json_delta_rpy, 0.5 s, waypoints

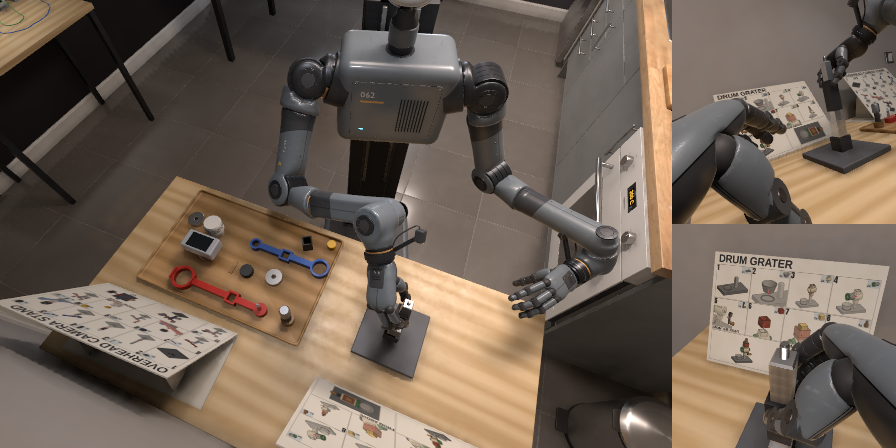R 604 44 207, 20 54 -82, 94 -33 1, 24, tips 17 25 124, 25 65 124, 6 65 124, -14 43 57. L 494 354 109, 15 -73 -67, -68 41 -61, 96, tips 17 13 122, 29 -106 123, 6 -107 125, -18 -107 121. Base. Camera 842 -93 976, -51 -3 -86, -8 100 1

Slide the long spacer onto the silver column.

{"right": {"position": {"x": 0.2, "y": 0.3, "z": -28.5}, "grip": 0.10, "thumb": {"thumb_x": 2.8, "thumb_y": 27.8, "thumb_z": -9.1}, "index": {"index_x": -1.0, "index_y": -13.6, "index_z": -4.2}, "middle": {"middle_x": 0.0, "middle_y": -13.3, "middle_z": -5.0}, "ring": {"ring_x": 0.1, "ring_y": -0.4, "ring_z": 0.0}}, "left": {"position": {"x": -0.2, "y": -0.3, "z": 0.2}}, "base": {"forward": -0.1, "left": 0.0, "turn_left": 0.0}}
